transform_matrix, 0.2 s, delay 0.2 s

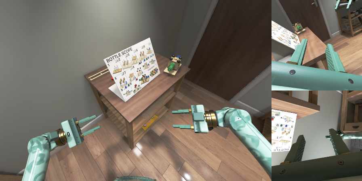R 393 -170 883, 17 88 -45, -96 5 -26, 54. L 358 201 883, 51 -86 0, -71 -41 -57, 42. Base. Head 3 48. Camera 159 4 1333, 67 4 -74, 5 -100 0
right matrix: 0.206 -0.964 0.165 0.393 -0.476 0.049 0.878 -0.170 -0.855 -0.260 -0.449 0.883; gripper: 0.054
left matrix: -0.494 -0.707 0.507 0.358 -0.294 -0.413 -0.862 0.201 0.818 -0.575 -0.004 0.883; gripper: 0.042
base: 0.000 0.000 0.000
head: 0.054 0.837

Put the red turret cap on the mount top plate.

right matrix: 0.205 -0.965 0.164 0.394 -0.476 0.048 0.878 -0.170 -0.855 -0.259 -0.449 0.883
left matrix: -0.493 -0.707 0.507 0.358 -0.294 -0.413 -0.862 0.201 0.819 -0.574 -0.004 0.882
base: -0.008 0.030 -0.030
